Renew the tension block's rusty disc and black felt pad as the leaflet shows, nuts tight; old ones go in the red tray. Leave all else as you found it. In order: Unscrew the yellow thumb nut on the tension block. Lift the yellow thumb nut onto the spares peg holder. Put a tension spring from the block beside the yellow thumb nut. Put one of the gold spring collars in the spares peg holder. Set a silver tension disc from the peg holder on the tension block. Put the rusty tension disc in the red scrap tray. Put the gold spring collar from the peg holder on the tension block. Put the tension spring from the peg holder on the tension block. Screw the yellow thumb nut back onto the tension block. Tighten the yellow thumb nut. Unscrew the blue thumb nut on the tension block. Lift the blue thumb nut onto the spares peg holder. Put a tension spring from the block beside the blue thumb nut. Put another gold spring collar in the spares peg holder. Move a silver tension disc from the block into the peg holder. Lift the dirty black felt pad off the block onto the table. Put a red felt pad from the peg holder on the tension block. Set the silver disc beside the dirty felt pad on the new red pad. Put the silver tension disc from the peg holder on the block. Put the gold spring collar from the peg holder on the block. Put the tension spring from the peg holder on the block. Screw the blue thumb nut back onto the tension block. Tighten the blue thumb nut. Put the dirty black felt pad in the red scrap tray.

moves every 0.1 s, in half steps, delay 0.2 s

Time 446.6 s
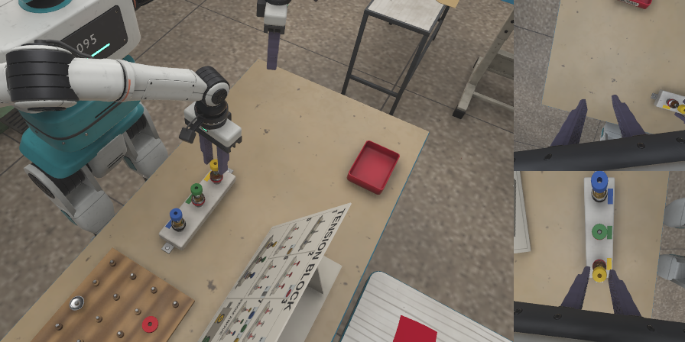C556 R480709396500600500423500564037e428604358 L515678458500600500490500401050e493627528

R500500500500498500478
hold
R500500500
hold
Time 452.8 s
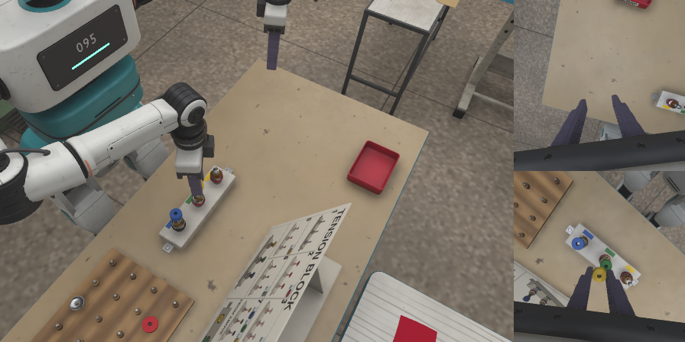C556 R472700374500600500502500600027e414625326 L514678458500600500490500401050e493627528

R483502457500536500500
R483500457500536500500
R483500457500534500500
R485500458500534500500
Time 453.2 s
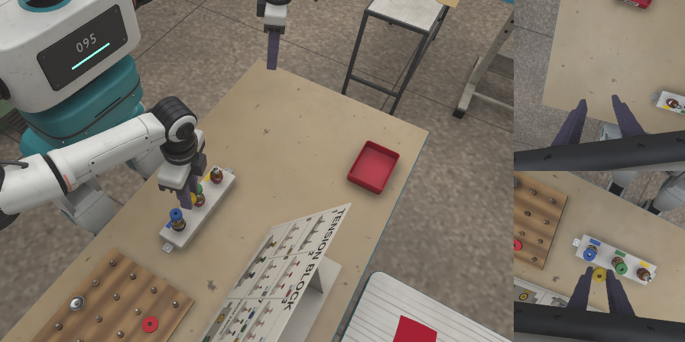C556 R468700365500600500529500596027e408625321 L514678458500600500490500401050e493627528

R485500458500534500500e469492485
R484500460500534502500
R482500459500534502500
R483500457500534500500
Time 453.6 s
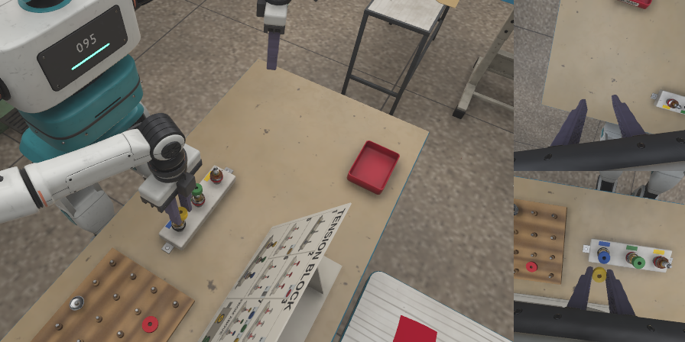C556 R465700356500600500553500585027e400624316 L515678458500600500490500401050e493627528

R484504453498534500500
R482506451498534500500
R479512446500534500500
R476518441500534500500
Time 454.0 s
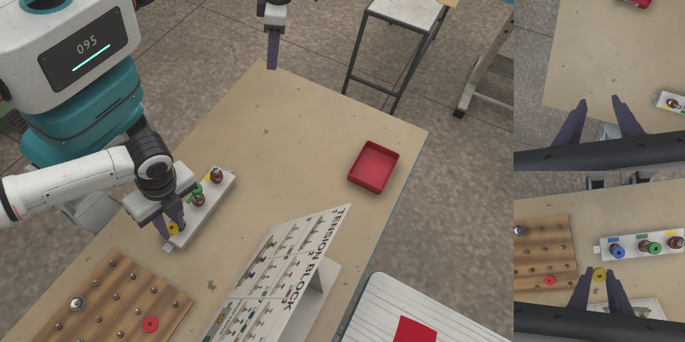C556 R461700346500600500574500568027e394624313 L515678458501600500490500401050e494628528

R473528437500532500500
R469534438500528500500
R470542448500522500500e464514488
R478548460498518500500
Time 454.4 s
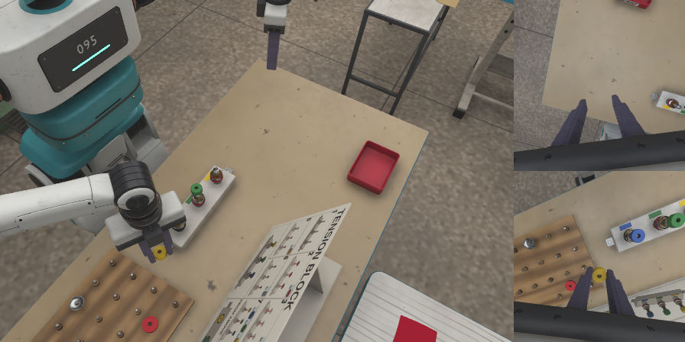C556 R456704333500600500589500546027e385627309 L515678458500600500490500401050e494628528

R487548477498510500500
R492548490500504500500
R497540495
R498532498
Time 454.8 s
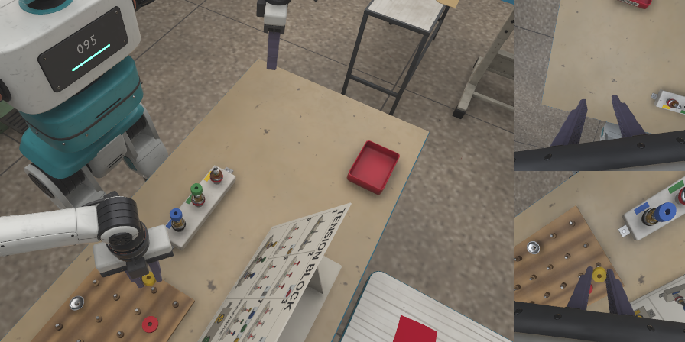C556 R450714324500600500594500534027e379631307 L515678458500600500490500401050e493628528

R502522500
R500516502
hold
R500502500
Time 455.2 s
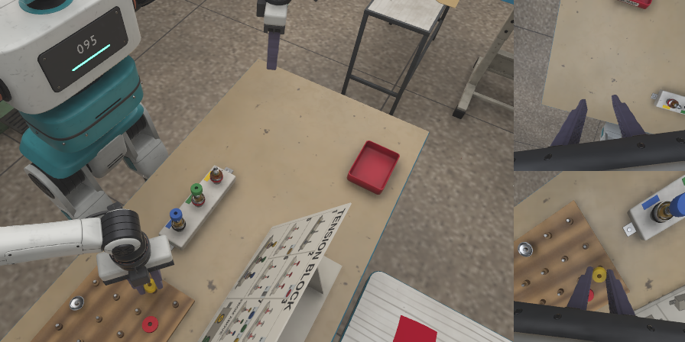C556 R450722324500600500594500534027e379635307 L515678458500600500490500401050e494628528

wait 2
R502500500
R502502500
R502506500
R502510500
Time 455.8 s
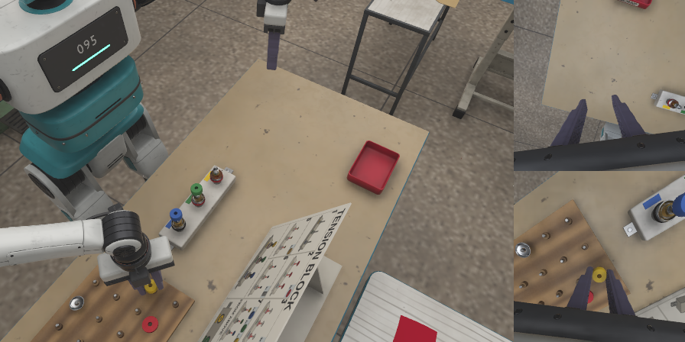C556 R450723324500600500594500534027e379635307 L515678458500600500490500401050e494628528

R502510500
R500510500
R500508500
R500506500
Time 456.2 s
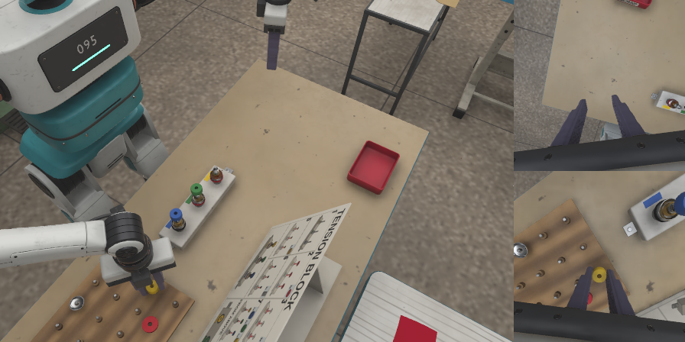C556 R451724324500600500594500534027e380636307 L515678458501600500490500401050e494627528

hold
hold
hold
R500500500500500500515
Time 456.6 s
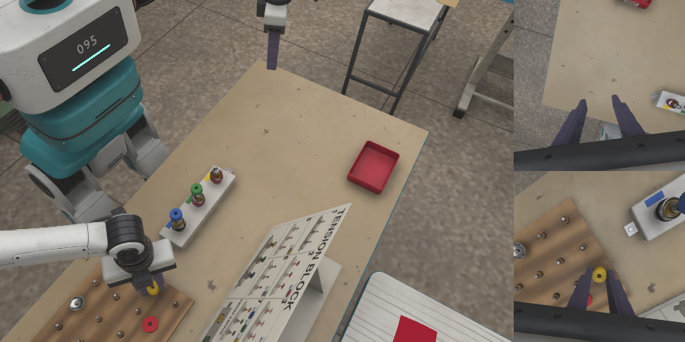C556 R451726324500600500594500534027e380636307 L515678458500600500490500401050e494627528

R500500500500500500511
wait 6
R500496500
R500490500
R500480500
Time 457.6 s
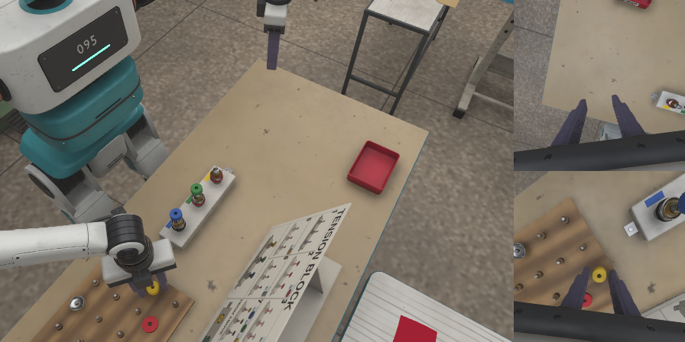C556 R451726324500600500594500534038e380636307 L515678458500600500490500401050e494628528

R500468500
R501456504500504500500
R504446509500506500500
R512442521500514500500e511470506
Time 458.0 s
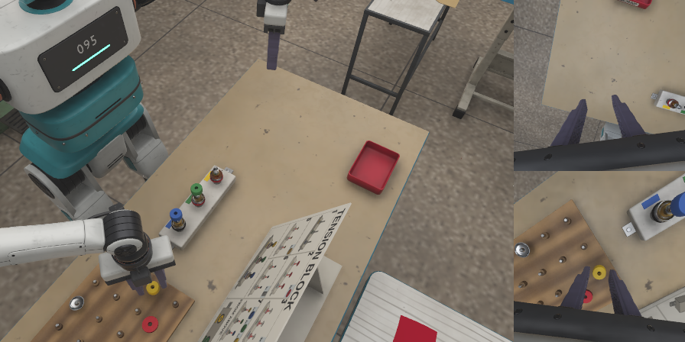C556 R451721324500600500594500534038e379635307 L515678458500600500490500401050e494628528

R518444539500524502500e525466509
R522452550500530502503
R525462555500534500500
R526472557500536500500
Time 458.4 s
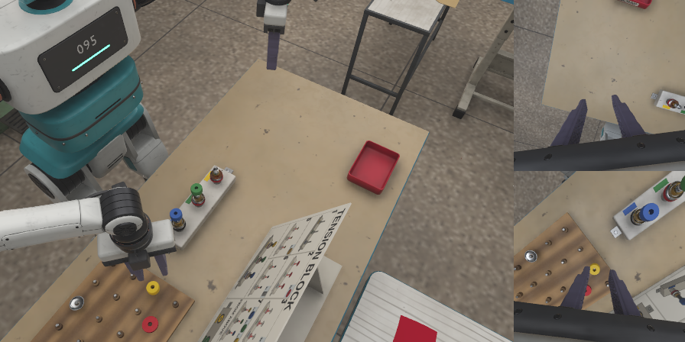C556 R453709329500600500597500523038e381629308 L514678458501600500490500401050e494627528

R526480559502534500500
R526488557502534500494
R525492555500536500500
R525496555500536498500e540484523
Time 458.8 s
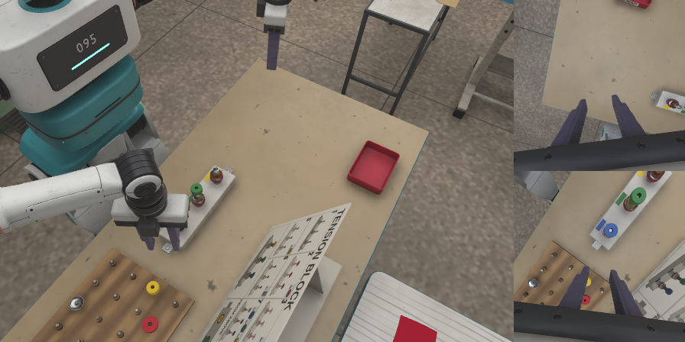C556 R459702341500600500600500497041e390625311 L514678458500600500490500401050e493627528

R523500554500534498500
R521502554500534500500
R521502556500536500500
R522502556500536498500
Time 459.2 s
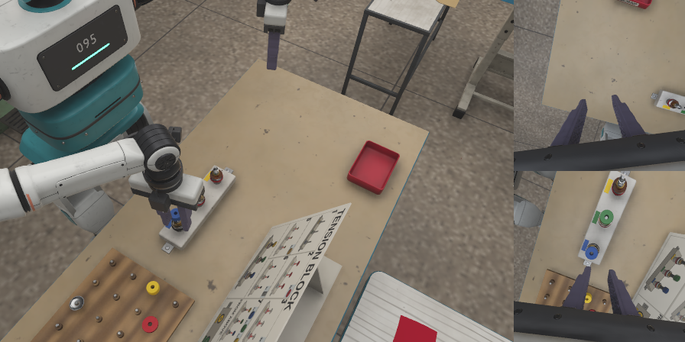C556 R464701353500600500595500470034e400622316 L515678458501600500490500401050e493627528

R523500554500534498503
R523500554502534500497
R521500554502536500500
R521500556500536500495
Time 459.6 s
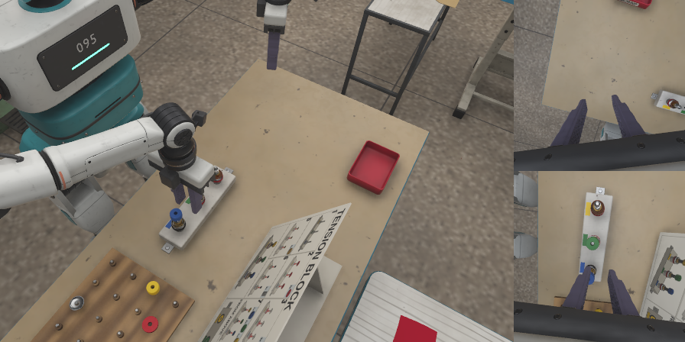C556 R469702365500600499584500445034e409621323 L515678458501600500490500401050e493627528

R521500556500534498500
R521500556500534498500e532488540
R521498556500536500500
R521496556500534500500
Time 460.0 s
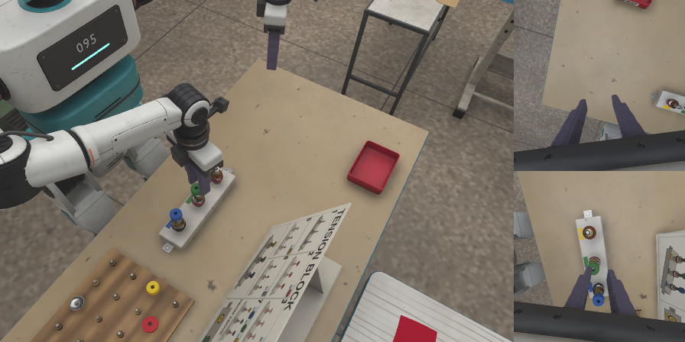C556 R474702377500600500566500425031e417620330 L515678458501600500490500401050e493627528

R521498552500532498500
R519508545500530498503
R516524538500524500500
R510536527500516500500
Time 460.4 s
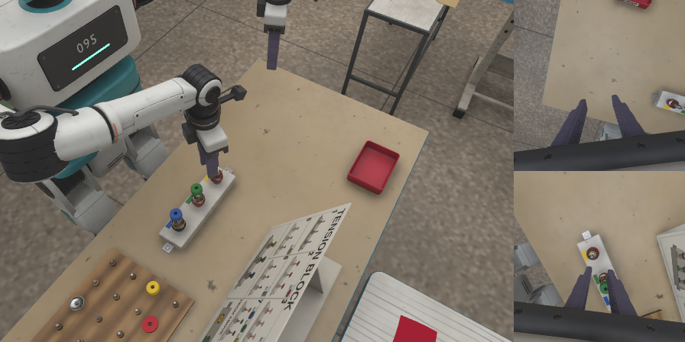C556 R479701389500600500544500410031e424618340 L515678458501600500490500401050e494627528

R503540513
R500538502500502498503
R500532500500500498495
R498524502
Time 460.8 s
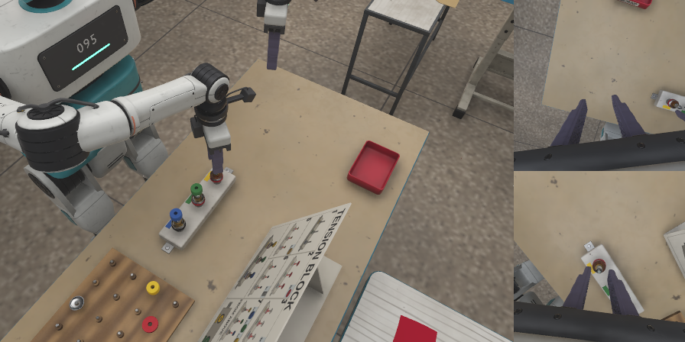C556 R481708395499600500532500405034e429622345 L515678458501600500490500401050e494627528

R500516502
R500508500
hold
hold
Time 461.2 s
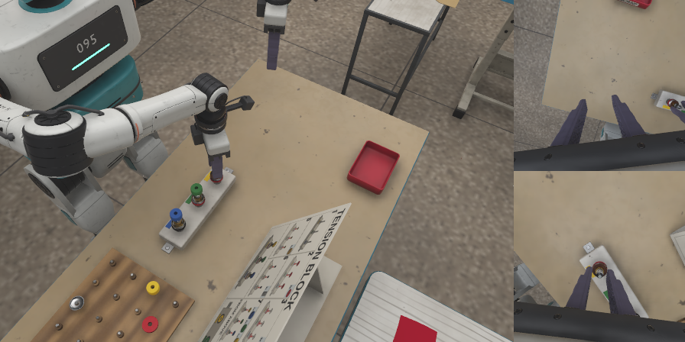C556 R481714395500600500532500405029e430624345 L515678458501600500490500401050e493627528

R500500500
hold
R500500500500500500481
hold
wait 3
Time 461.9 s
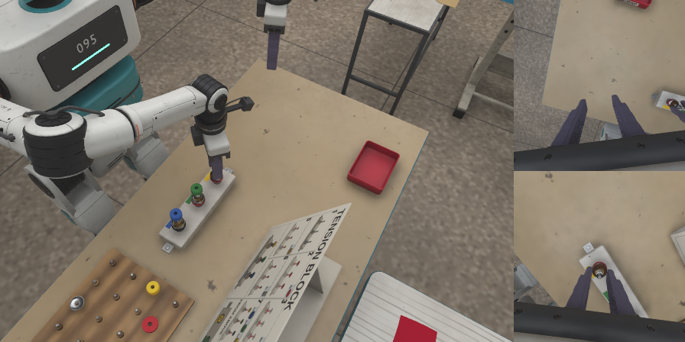C556 R481714395500600500532500405025e430624345 L515678458500600500490500401050e493627528

hold
hold
R500500500500500500507
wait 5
R500494500
R500488500
R500478500
R500466500
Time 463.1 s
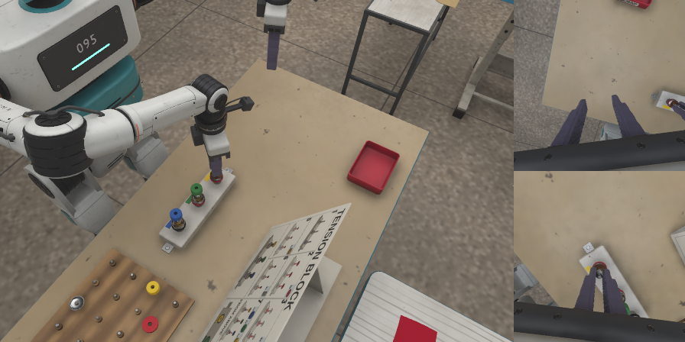C556 R481714395500600500532500405014e430624345 L515678458500600500490500401050e493627528

R500456498
R497452493
R486460472
R470476448
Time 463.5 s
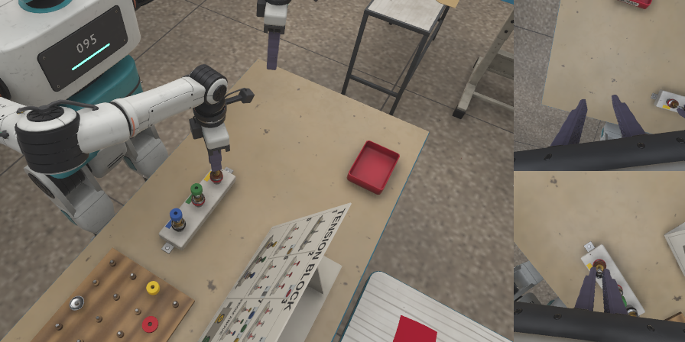C556 R481707395500600500532500405014e428621345 L515678458500600500490500401050e493627528

R461488436
R455498433
R453502434e448492448
R453502434500500502500e445492451
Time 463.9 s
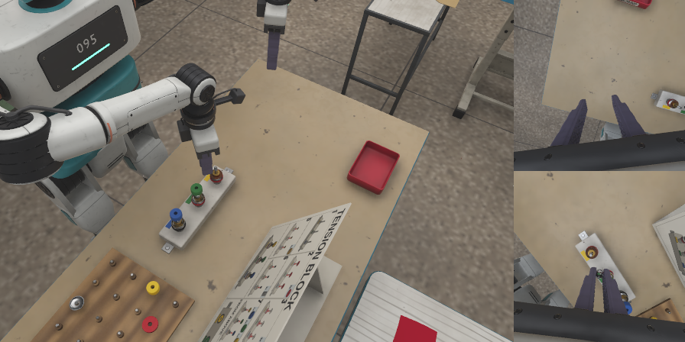C556 R475700386501600500532500405014e421617336 L515678458500600500490500401050e493627528

R453502432e443496453
R454500430
R454500430
R455500433
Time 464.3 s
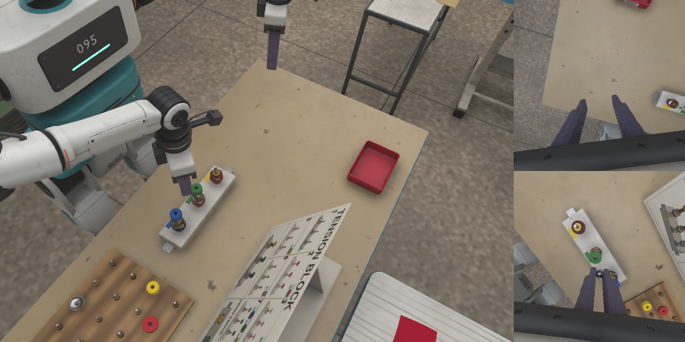C556 R465701371501600500532500405014e408616324 L515678458500600500490500401050e493627528

R457504435
R457508433
R457512433
R459516436e440510476
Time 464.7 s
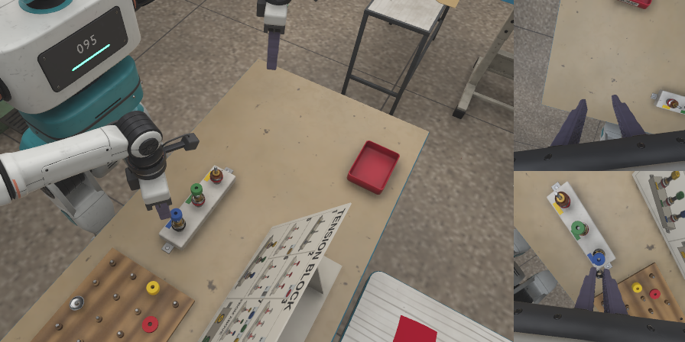C556 R454701356501600500532500405014e393617315 L515678458500600500490500401050e493627528

R460522440
R463524445
R464528449
R469530454
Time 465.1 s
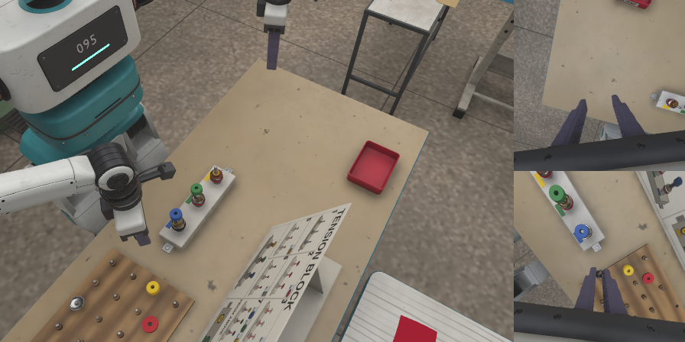C556 R445705342500600500532500405014e379620309 L514678458500600500490500401050e493627528

R477536466
R484540478
R492540488
R497534495
